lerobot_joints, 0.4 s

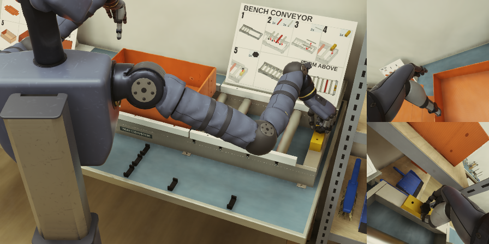R joints -20 61 33 82 24 -95 86, 288 -756 123, 0 0 -100, -38 -92 0, 16, tips 15 27 124, 15 70 126, 7 45 69, -10 42 61, -21 41 56. L joints 73 -7 -51 80 25 -108 55, 587 -85 334, 0 0 -100, -100 0 0, 96, tips 15 12 123, 21 -106 124, 4 -106 125, -13 -107 122, -28 -104 102. Torso joints 760. Base. Camera -959 -361 1132, 78 3 -62, 3 -100 -2
{"right_j1.pos": -19.6, "right_j2.pos": 61.1, "right_j3.pos": 33.3, "right_j4.pos": 82.2, "right_j5.pos": 24.5, "right_j6.pos": -95.1, "right_j7.pos": 86.2, "right_grip.pos": 16, "right_thumb_x.pos": 15.3, "right_thumb_y.pos": 26.6, "right_thumb_z.pos": 124.4, "right_index_x.pos": 15.1, "right_index_y.pos": 70.0, "right_index_z.pos": 125.9, "right_middle_x.pos": 6.5, "right_middle_y.pos": 44.6, "right_middle_z.pos": 69.5, "right_ring_x.pos": -9.7, "right_ring_y.pos": 42.0, "right_ring_z.pos": 61.2, "right_little_x.pos": -21.4, "right_little_y.pos": 41.0, "right_little_z.pos": 55.5, "left_j1.pos": 73.3, "left_j2.pos": -6.7, "left_j3.pos": -50.8, "left_j4.pos": 80.4, "left_j5.pos": 24.8, "left_j6.pos": -107.9, "left_j7.pos": 54.9, "left_grip.pos": 100, "left_thumb_x.pos": 15.0, "left_thumb_y.pos": 12.0, "left_thumb_z.pos": 123.1, "left_index_x.pos": 21.1, "left_index_y.pos": -105.6, "left_index_z.pos": 124.2, "left_middle_x.pos": 4.0, "left_middle_y.pos": -106.2, "left_middle_z.pos": 125.3, "left_ring_x.pos": -12.6, "left_ring_y.pos": -106.9, "left_ring_z.pos": 121.5, "left_little_x.pos": -28.1, "left_little_y.pos": -104.4, "left_little_z.pos": 102.2, "t1.pos": 760.0, "forward.pos": 0.0, "left.pos": 0.0, "turn_left.pos": 0.0}

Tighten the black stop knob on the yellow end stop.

{"right_j1.pos": -19.5, "right_j2.pos": 61.2, "right_j3.pos": 33.3, "right_j4.pos": 82.2, "right_j5.pos": 24.5, "right_j6.pos": -95.1, "right_j7.pos": 86.2, "right_grip.pos": 25, "right_thumb_x.pos": 8.1, "right_thumb_y.pos": 22.2, "right_thumb_z.pos": 124.5, "right_index_x.pos": 22.1, "right_index_y.pos": 73.6, "right_index_z.pos": 126.0, "right_middle_x.pos": 6.5, "right_middle_y.pos": 44.6, "right_middle_z.pos": 69.1, "right_ring_x.pos": -9.7, "right_ring_y.pos": 42.0, "right_ring_z.pos": 61.2, "right_little_x.pos": -21.1, "right_little_y.pos": 41.0, "right_little_z.pos": 55.1, "left_j1.pos": 73.3, "left_j2.pos": -6.7, "left_j3.pos": -50.8, "left_j4.pos": 80.4, "left_j5.pos": 24.8, "left_j6.pos": -107.9, "left_j7.pos": 54.9, "left_grip.pos": 100, "left_thumb_x.pos": 15.0, "left_thumb_y.pos": 12.0, "left_thumb_z.pos": 123.1, "left_index_x.pos": 21.1, "left_index_y.pos": -105.6, "left_index_z.pos": 124.2, "left_middle_x.pos": 4.0, "left_middle_y.pos": -106.2, "left_middle_z.pos": 125.3, "left_ring_x.pos": -12.6, "left_ring_y.pos": -106.9, "left_ring_z.pos": 121.5, "left_little_x.pos": -28.1, "left_little_y.pos": -104.4, "left_little_z.pos": 102.2, "t1.pos": 760.0, "forward.pos": 0.2, "left.pos": 0.0, "turn_left.pos": 0.0}
